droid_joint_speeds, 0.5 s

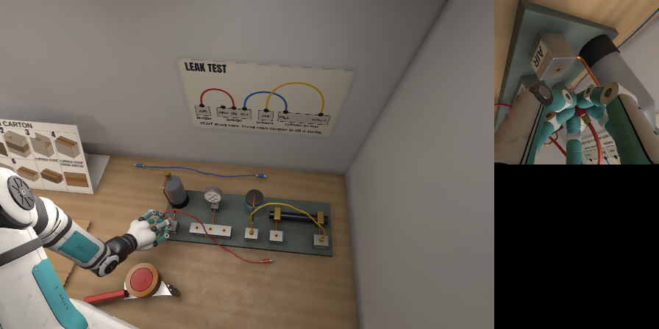R joints -49 48 134 59 -53 4, 460 201 119, 78 -16 -61, 59 -15 79, 14, tips 0 -11 143, 11 -3 142, 13 11 144, -13 11 144, -10 -3 142. Torso joints 788. Base. Camera 235 -199 1069, 49 19 -85, 37 -93 0

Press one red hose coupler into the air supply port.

[0.00, 0.04, -0.01, -0.02, -0.02, -0.02, 1.00, 0.000, 0.000, 0.000, 0.000, 0.000, 0.000, 0.000, 0.000, 0.000, 0.000, 0.000, 0.000, 0.000, 0.000, 0.000, 0.000, 0.000, 0.000, 0.000]
